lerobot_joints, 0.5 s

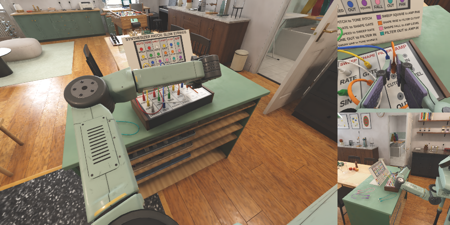R joints -9 105 85 105 123 85 -85, 742 -391 111, 74 -19 -64, -25 -97 0, 11. Torso joints 586. Base. Head -26 43. Camera 231 -36 471, 66 -32 -68, -44 -90 0
{"j1.pos": -8.7, "j2.pos": 105.5, "j3.pos": 84.6, "j4.pos": 105.4, "j5.pos": 123.4, "j6.pos": 85.2, "j7.pos": -85.0, "grip.pos": 9, "t1.pos": 585.6, "forward.pos": 0.0, "left.pos": 0.0, "turn_left.pos": 0.0, "pan.pos": -25.8, "tilt.pos": 42.8}

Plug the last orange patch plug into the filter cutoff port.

{"j1.pos": -8.7, "j2.pos": 104.6, "j3.pos": 85.7, "j4.pos": 106.4, "j5.pos": 124.4, "j6.pos": 85.2, "j7.pos": -86.2, "grip.pos": 0, "t1.pos": 585.6, "forward.pos": 0.1, "left.pos": -0.2, "turn_left.pos": 0.0, "pan.pos": -25.8, "tilt.pos": 42.8}
